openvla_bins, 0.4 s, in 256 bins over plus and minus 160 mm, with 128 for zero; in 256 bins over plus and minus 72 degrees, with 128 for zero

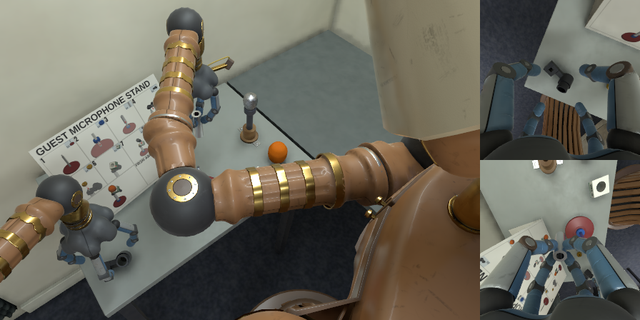R -124 -124 983, -2 59 81, -26 78 -57, 20, tips 0 -20 178, 20 0 179, 0 20 179, -20 0 179. L -353 237 903, 0 60 80, -37 -75 55, 107, tips 0 63 178, 63 0 178, 0 -63 178, -63 0 178. Camera 973, 0 -60 -80

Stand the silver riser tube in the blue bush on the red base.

131 169 68 128 128 127 6 128 128 128 128 128 128 128 128 128 128 128 128 128 128 128 128 128 128 140 128 128 128 128 128 128 128 128 128 128 128 128
